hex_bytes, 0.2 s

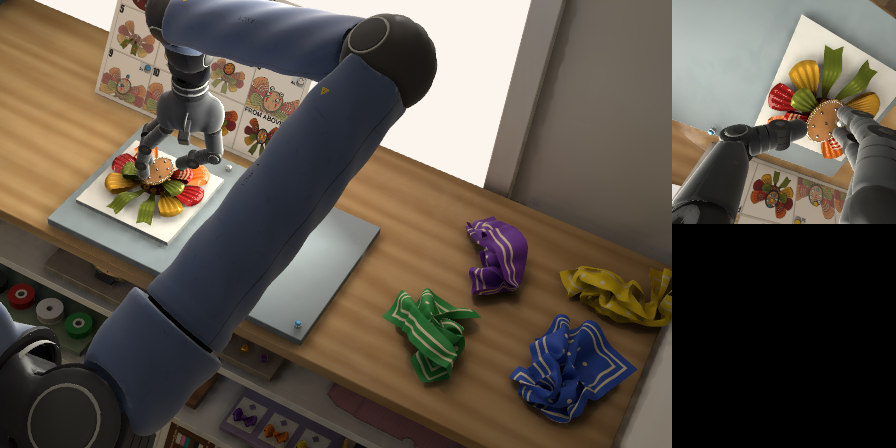R -143 1338 1360, -1 100 0, -99 -1 11, 42, tips 0 16 158, 15 81 179, -15 80 177. Camera 1416, 6 73 68, 100 -8 0

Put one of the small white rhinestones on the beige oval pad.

7C98027FD7FF80E742BBC800800800800800800800800800
